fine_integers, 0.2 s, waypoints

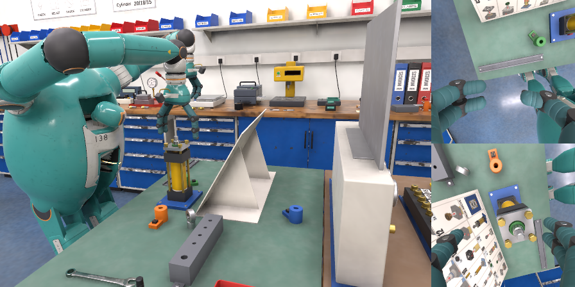R 428 -24 248, -5 5 -100, -98 21 6, 110, tips 0 -64 145, 12 63 147, -12 63 147. L 331 277 306, 0 0 -100, -25 -97 0, 41, tips 0 30 129, 12 -28 130, -12 -28 130. Base. Camera 850 -850 457, -33 91 -26, 94 33 -4
42803,-2436,24817,19724,-24360,-1062,10956,0,-6379,14524,1152,6279,14705,-1152,6296,14713,33070,27739,30578,-31165,3964,24,4088,0,2960,12905,1152,-2834,13047,-1151,-2841,13034,0,0,0

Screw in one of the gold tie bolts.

42399,-2618,24826,12039,-29091,-1146,11048,0,-6382,14550,1152,6263,14684,-1151,6278,14692,33036,27681,30588,-31180,3968,-50,4126,0,2953,12908,1152,-2854,13128,-1151,-2865,13115,38,-1,-1
